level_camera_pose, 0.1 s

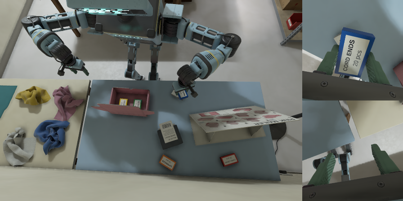R -487 829 492, 0 100 0, -98 0 20, 70. L 130 857 359, 1 100 0, -95 1 -31, 50. Base. Camera 980, -6 94 34, 100 6 0
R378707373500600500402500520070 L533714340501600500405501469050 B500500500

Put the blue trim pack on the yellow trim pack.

L519715339501600500403501475041
